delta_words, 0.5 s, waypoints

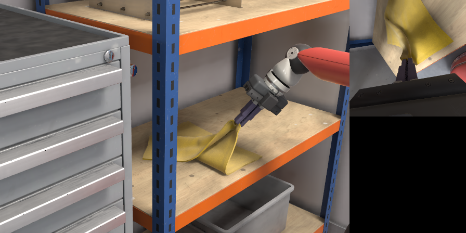R 186 516 1223, -61 79 5, 78 60 18, 3. Camera 1173, 1 38 92, 100 -2 0

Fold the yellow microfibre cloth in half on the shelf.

R down 2 away 2 tipnear 2 cw 2 open 2
